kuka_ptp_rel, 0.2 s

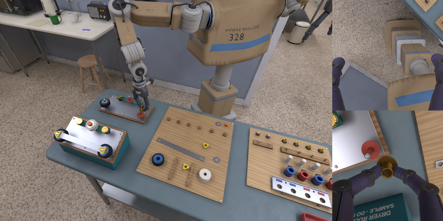R joints 75 117 -104 122 -63 -8 67, 92 -549 1005, 0 1 -100, 90 43 0, 12, tips 0 -15 146, 0 13 146. L joints 149 27 -104 114 -82 53 -95, 282 200 1341, 0 0 -100, 0 -100 0, 126, tips 0 75 146, 0 -74 147. Torso joints 670. Base. Camera 753 -685 1653, -65 26 -71, 37 93 0

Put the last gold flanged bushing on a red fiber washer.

R: PTP_REL {A1 1.95, A2 4.26, A3 -2.34, A4 -0.17, A5 0.27, A6 -0.13, A7 -4.40}
R: GRIP(0.5)
L: PTP_REL {A1 0.27, A2 -0.19, A3 -0.23, A4 -0.40, A5 -0.12, A6 0.26, A7 -0.41}
SET_torso({t1 -1.7})
